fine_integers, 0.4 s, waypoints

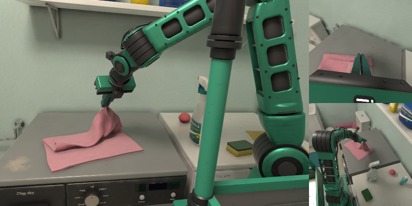R 658 409 999, 69 24 -68, 33 -94 0, 4. Camera -219 408 1266, 94 -21 -28, -20 -98 7
65834,40916,99881,-27282,-4595,-11822,417

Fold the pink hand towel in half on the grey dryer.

63002,38938,97231,-27085,-4197,-12588,382
